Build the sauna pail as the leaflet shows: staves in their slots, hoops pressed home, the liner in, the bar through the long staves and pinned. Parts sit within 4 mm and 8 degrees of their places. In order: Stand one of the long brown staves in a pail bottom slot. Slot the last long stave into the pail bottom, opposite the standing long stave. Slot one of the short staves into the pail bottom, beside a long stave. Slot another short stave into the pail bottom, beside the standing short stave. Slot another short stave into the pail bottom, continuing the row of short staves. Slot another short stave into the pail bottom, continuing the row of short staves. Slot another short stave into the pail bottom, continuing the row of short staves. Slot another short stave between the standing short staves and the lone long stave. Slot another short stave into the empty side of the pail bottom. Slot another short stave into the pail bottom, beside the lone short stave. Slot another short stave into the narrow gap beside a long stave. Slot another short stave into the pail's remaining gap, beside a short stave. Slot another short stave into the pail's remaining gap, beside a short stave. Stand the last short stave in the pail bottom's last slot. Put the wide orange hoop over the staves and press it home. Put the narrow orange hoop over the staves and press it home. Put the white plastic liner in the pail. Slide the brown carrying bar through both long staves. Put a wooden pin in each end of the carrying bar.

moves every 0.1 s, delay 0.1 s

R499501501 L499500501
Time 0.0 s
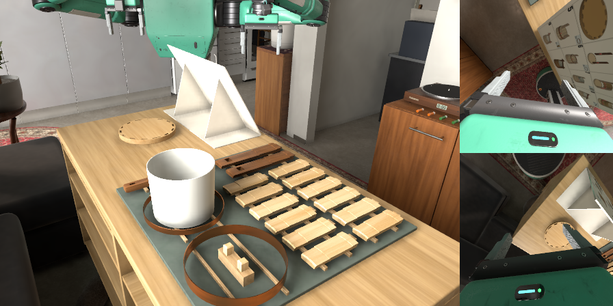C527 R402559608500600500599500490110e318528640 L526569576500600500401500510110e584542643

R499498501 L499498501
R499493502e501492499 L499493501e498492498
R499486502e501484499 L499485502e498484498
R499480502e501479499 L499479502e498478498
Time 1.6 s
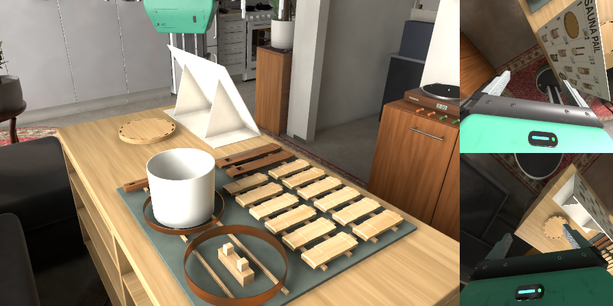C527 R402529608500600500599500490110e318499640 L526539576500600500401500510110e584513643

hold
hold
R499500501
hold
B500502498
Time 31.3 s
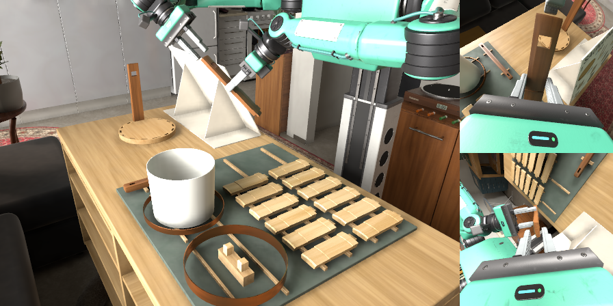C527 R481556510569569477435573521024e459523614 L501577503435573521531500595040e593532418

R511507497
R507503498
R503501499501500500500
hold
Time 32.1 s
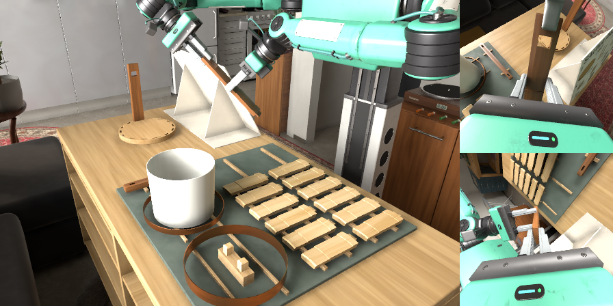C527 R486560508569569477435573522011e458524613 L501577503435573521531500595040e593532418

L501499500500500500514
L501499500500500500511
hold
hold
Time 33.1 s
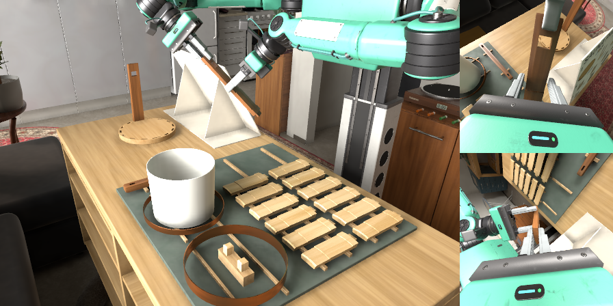C527 R485560508569569478435573522011e458524613 L501577503435573521531500595051e593532418

R475494512506505506500 L528490488502495494500
R469502518512509511500 L536502483504490488500
R465507521515512514500 L537521481505486482500
R464508520515514515500 L534537480506483478500
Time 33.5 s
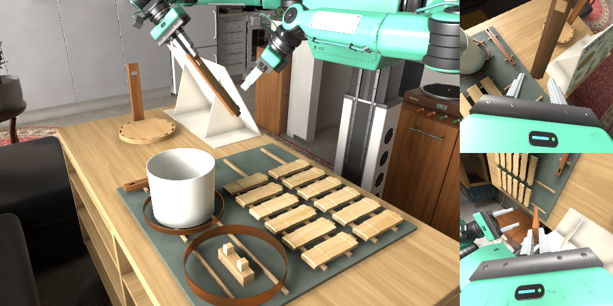C527 R473559514559578480430562536011e459520616 L513575497442580518521493598051e601528414

R464509520515515516500e502484506 L531544480505480478500
R465510520514516516500 L531544480503479478500
R465509520512516517500 L533542479501479479500
R465507520511517518500 L534538478500479480500
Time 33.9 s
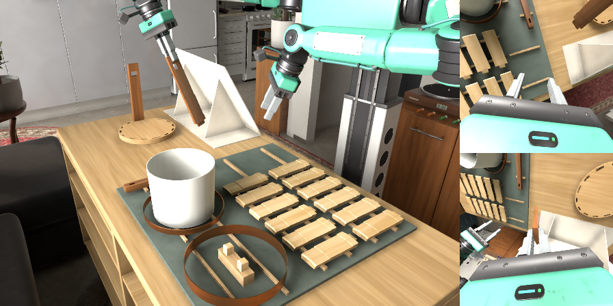C527 R456564523534593487430534563011e460514620 L527594489467594511487484598051e605534413

R466507519510517518500 L534538479499478480500
R468509518509516517500 L531538480497478481500e500510502
R474514516506513513500 L525536484497483485500
R482518513504508508500 L517532489497488490500
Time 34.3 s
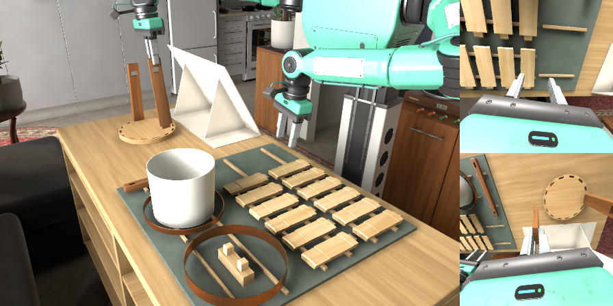C527 R443567530510599495441510580011e461512623 L539609481490599503456493589051e608539413

R492517508502504504500 L510525494498494494500
R499512504 L504515499499498498500
R502506502 L502507501
hold
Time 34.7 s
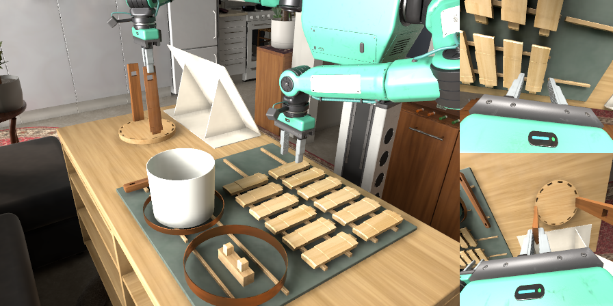C527 R437575534502600498447503585011e461514625 L544621478500600500446500584051e608544414

hold
hold
hold
R501501501 L502505500
R501504502499500500500 L504511500
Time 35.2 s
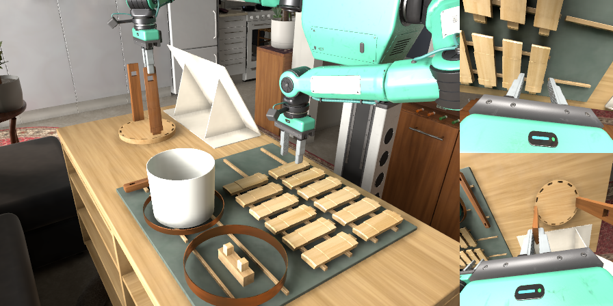C527 R437575534502600498447503585011e461514625 L544621478500600500446500584051e608544414

R501505502 L504510500
R501503500 L502506500
L501504500
R502500500 L502503500
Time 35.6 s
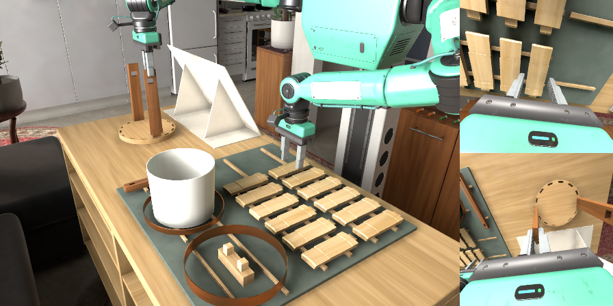C527 R437577535502600497447504585011e461515626 L544625478500600500446500584051e608546414

L502505500
L502508500
L502509501
L502509501
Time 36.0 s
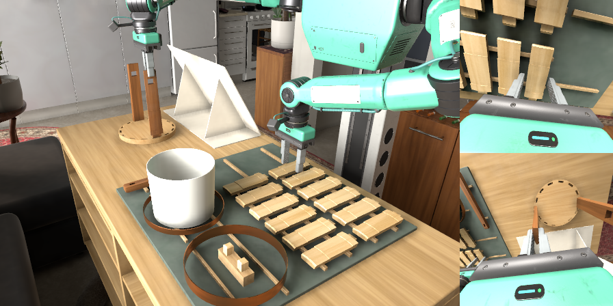C527 R437578535502600497447504585011e461515626 L545628478500600500446500584051e608548415

L501506500
hold
hold
L502499500500500500460
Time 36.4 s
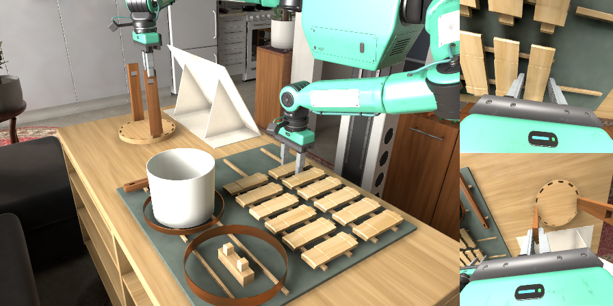C527 R437578535502600497447504585011e461515626 L544631478500600500446500584051e608549415

L502499500500500500460
L501499500500500500460
L501499500500500501490
L501499500500500501490
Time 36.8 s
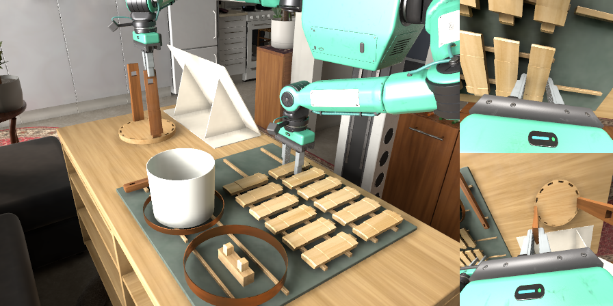C527 R437578535502600497447504585011e461515626 L545630478500600500446500584041e608549415

L502500500500500500490
hold
L501499500
hold
hold
R501499500
hold
R501499500
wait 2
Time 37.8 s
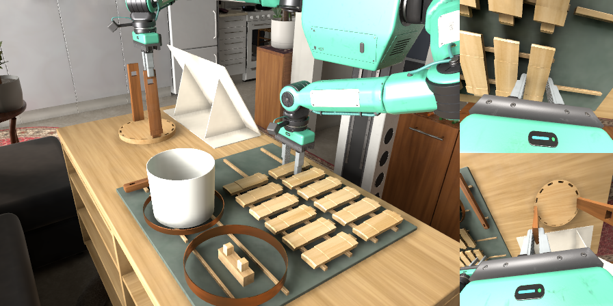C527 R437578535502600497447504585011e461515626 L544630478500600500446500584041e608549415

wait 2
R501501500
R501504500
R502506500
R502506500
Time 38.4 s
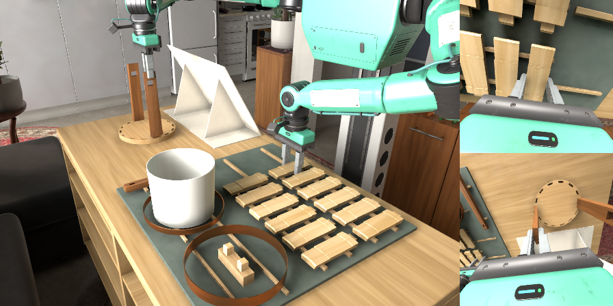C527 R437579535502600497447504585011e461515626 L544630478500600500446500584041e608549415

R501506500
R501505500
hold
hold
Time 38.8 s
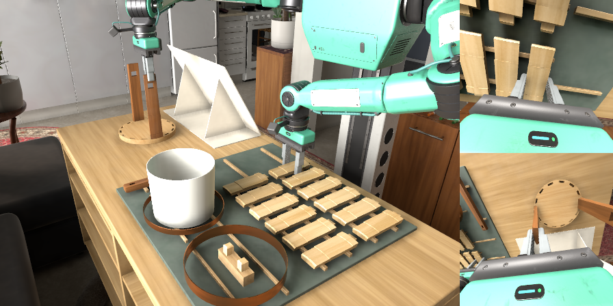C527 R437581535502600497447504585011e461516626 L545630478500600500446500584041e608549415

hold
R501499500
hold
hold
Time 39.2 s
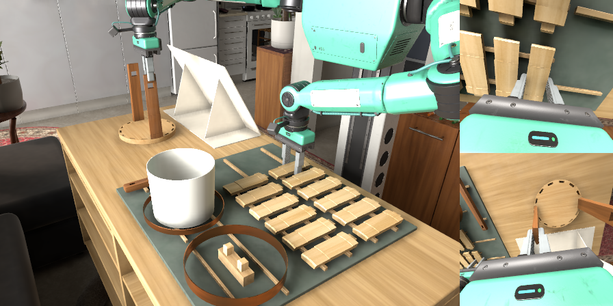C527 R437581535502600497447504585011e461516626 L544630478500600500446500584041e608550415

hold
R502498500
hold
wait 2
R502499500500500500529 L501489499
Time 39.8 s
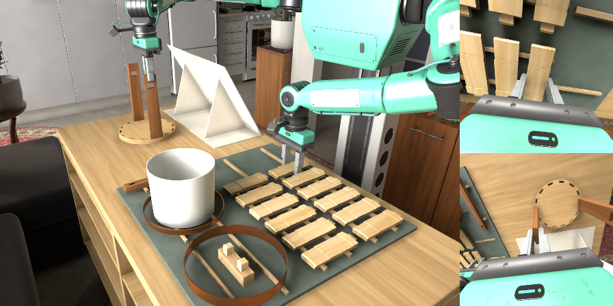C527 R437581535502600497447504585011e461516626 L544630478500600500446500584041e608549415

L501478498
L499469499501501502500
R501497500 L495463502501503504500
R501489500 L488459507502508508500
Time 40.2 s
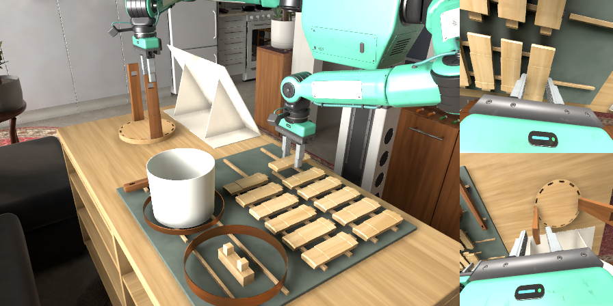C527 R437581535502600497447504585040e461516626 L544622478498600500446499584041e609545414

R501480500 L482458512503512512500
R503469497500498499500 L478461515504514516500
R508464493501495497500 L474465517504516519500
R521474483503488492500 L471470517502517521500
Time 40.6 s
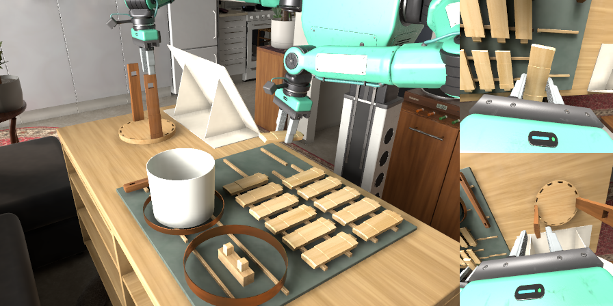C527 R437573534503600497446504584040e461514626 L536605482482598506462488592041e609538412

R533487474505481486500 L469475518501516521500
R539495470505477482500 L465479518500516521500
R540495469503477481484e494500456 L463482519499515522500
R540494470501477480500 L462487522498514522500
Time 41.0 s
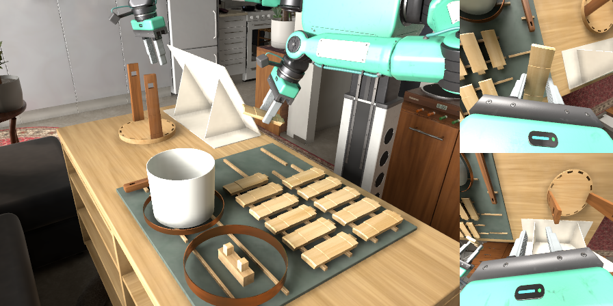C527 R449566525521598506428512569040e459512612 L522593490455588515491479597041e607537412

R540492470499478480500 L462490524497514523500
R538491469498479479500 L462491523496513523500
R537492471497481479500 L463492521495512522500
R534500479497485483500 L466492519495510520500
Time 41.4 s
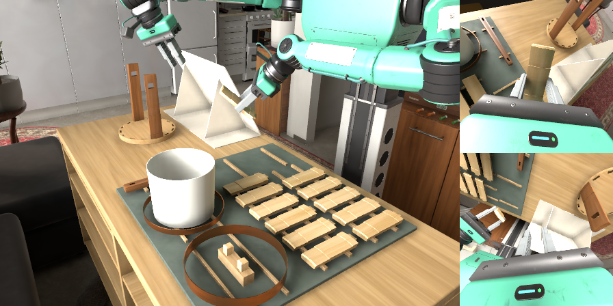C527 R464564513543589516417532545024e458515594 L506589498435573522515484598041e601544416

R530507489498490489500 L471492516496507517500
R522510497499495494500 L480493513497504512500e489508509
R513509502 L488495509498502507500e492503506
R506505502 L495497504e496502503
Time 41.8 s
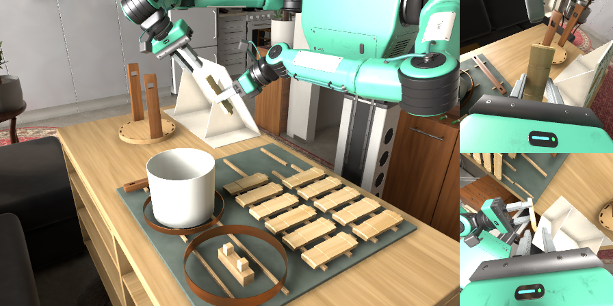C527 R478565505558578524419552526024e458520585 L491586506420554527531498595041e595549421

R503502501
hold
hold
hold
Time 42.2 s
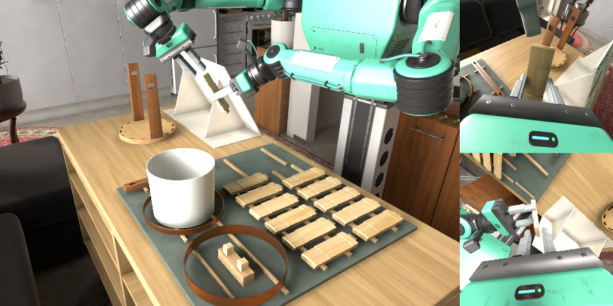C527 R479567506558578524419553526024e458521585 L489585507419553527532500595041e594550422

hold
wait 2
R501500501
hold
hold
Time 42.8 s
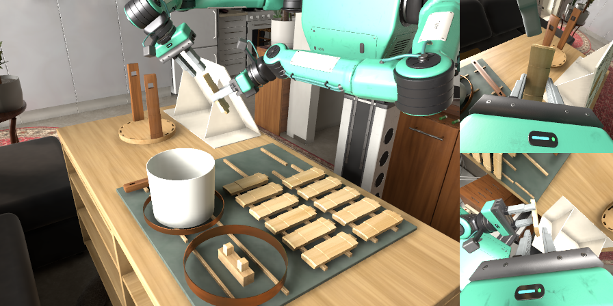C527 R479567506558578524419553527024e458521585 L490585507419553527532500595041e594550422

hold
R505503501
R509507503
R512510504
R512511504
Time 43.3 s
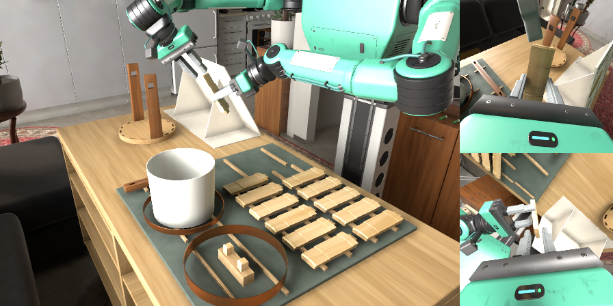C527 R480569506558578524419553527024e458522586 L490585507419553527532500595041e594550422

R511510502
R509507501 L501499500
R506504500
hold
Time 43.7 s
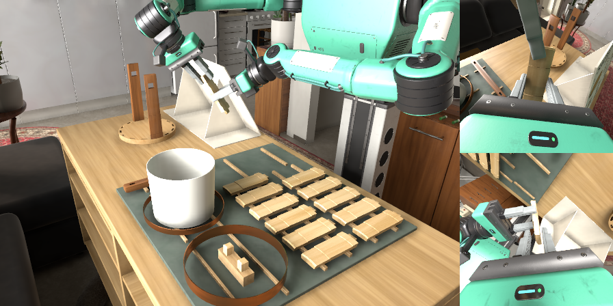C527 R485573507558578524419553527024e458524587 L489585507419553527531500595041e594550422

hold
R501498500500500500476
hold
hold
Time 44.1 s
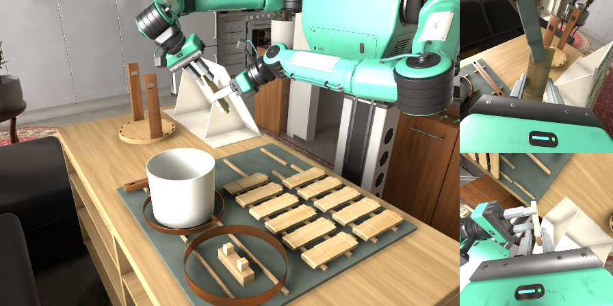C527 R485574507558578524419553527011e458524587 L489585507419553527531500595041e594550422

hold
L501500501500500500514
L501500501500500500510
hold
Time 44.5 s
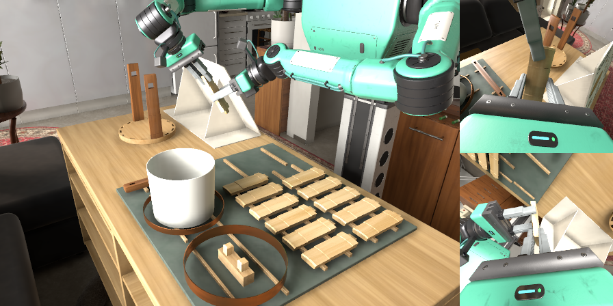C527 R485574507558578524419552527010e458524587 L489585507419553527531500595043e594550422

hold
hold
hold
R494505503 L511493497
R485510506500501501500 L521488492500500499500
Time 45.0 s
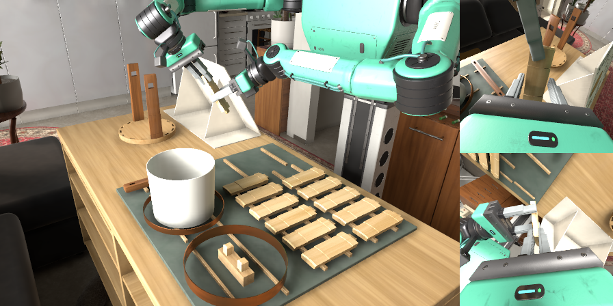C527 R484574507558578524419553526010e458524587 L490585507419553527531500595051e594550422

R475512507503506503500 L533491485502498494500
R466512507506512506500e500497504 L541500479504495488500
R461512508508519509500 L543513475505491482500
R458511510510524511500 L541522473506488477500
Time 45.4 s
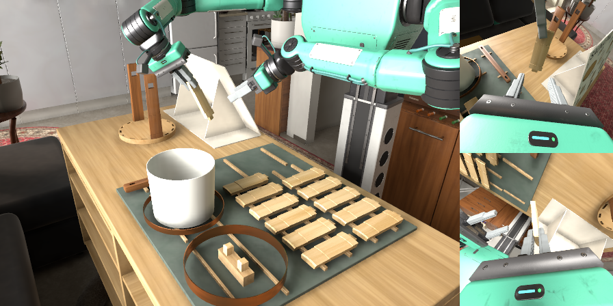C527 R471580510557580521421546540010e458525590 L505583499425561525526492596051e604545416

R457511511511526511500 L539526472505487475500
R457511510511527510500 L539527471504486475500
R458511510511528510500 L541527470503484475500
R460510511510528509500 L542527469502483475500
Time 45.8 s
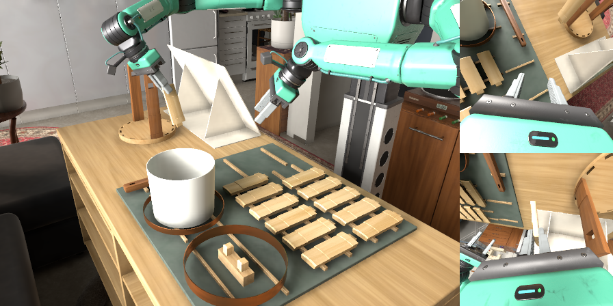C527 R452585514551585513439525575010e458523593 L522595487447583517500480598051e613539411

R462508511509528509500 L541527469501482476500
R463509512508528508500 L540527469499481477500e510495497
R467512514507524507500 L541527470497481477500
R473514517505519505500 L540526472496482478500
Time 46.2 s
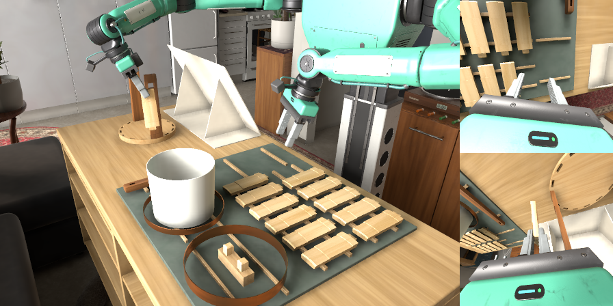C527 R435590519544590504474508596010e457523596 L539606474475597507467485593051e620537409

R483516518503512503500 L534527477496485482500
R492517518502506502500 L525527483497489487500
R497513515501502501500 L514523491498493493500
R499508510 L505517498
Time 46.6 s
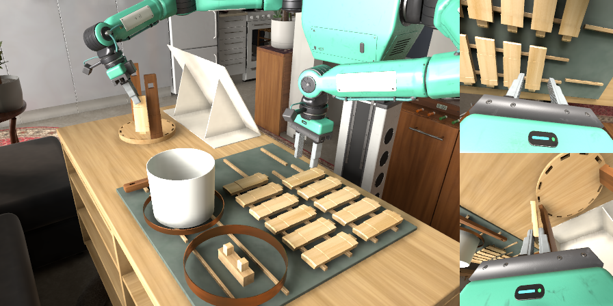C527 R428597527541591502489503599010e457525600 L552618465498600500447498585051e623539409

R500503505 L502508500
L501502500
R502499500
hold
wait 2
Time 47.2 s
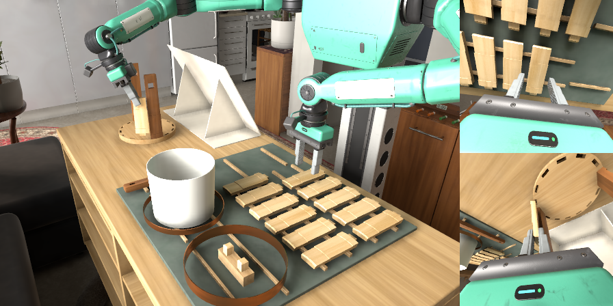C527 R427599528541591502489503599010e458526602 L552621465498600500446499584051e623541409

hold
hold
L501499501
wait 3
R502501503 L502506502
R502504506 L503512503
R502506506499501500500 L502515502500500499500
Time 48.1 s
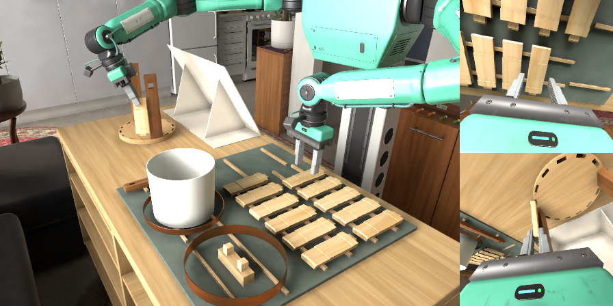C527 R427600529540591502489503599010e458526602 L552622465498600500446499584051e623542409

R501506504 L500514501
R501505502 L500512501
R501505500 L502509501
R502506500e499501492 L502505500
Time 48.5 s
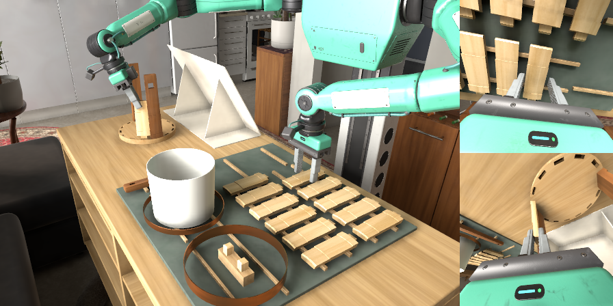C527 R427602531541591501490504599010e458528604 L552628466500600500446500584051e621545410

R502506501 L502501500500500501460
R501505501 L501499500500500501460
R501504501 L501499500500500500460
R501502501 L501499500500500500490
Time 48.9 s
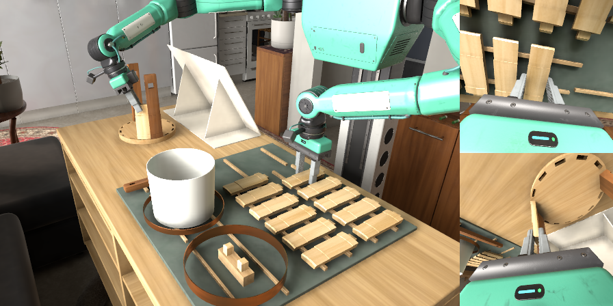C527 R427605531541591501490504599010e458528603 L552630466499600500446500584042e622546410

L501499500500500500490
L501500500500500500490
hold
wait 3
R501501500500500501518 L501491501
